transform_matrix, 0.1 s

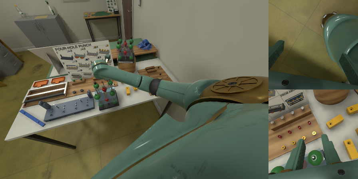R 596 -214 982, 56 -37 -74, -56 -83 -1, 33. L 97 336 749, 0 0 -100, 0 -100 0, 110. Base. Head -38 51. Camera 109 -47 1417, 49 -39 -78, -62 -79 0
right matrix: 0.613 -0.558 0.559 0.596 -0.418 -0.830 -0.370 -0.214 0.671 -0.007 -0.742 0.982; gripper: 0.033
left matrix: 1.000 0.000 -0.001 0.097 0.000 -1.000 -0.001 0.336 -0.001 0.001 -1.000 0.749; gripper: 0.110
base: 0.000 0.000 0.000
head: -0.666 0.892

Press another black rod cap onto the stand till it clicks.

right matrix: 0.624 -0.544 0.561 0.586 -0.402 -0.839 -0.366 -0.267 0.670 0.002 -0.742 0.970; gripper: 0.037
left matrix: 1.000 0.000 -0.001 0.097 0.000 -1.000 0.000 0.335 -0.001 0.000 -1.000 0.749
head: -0.664 0.892
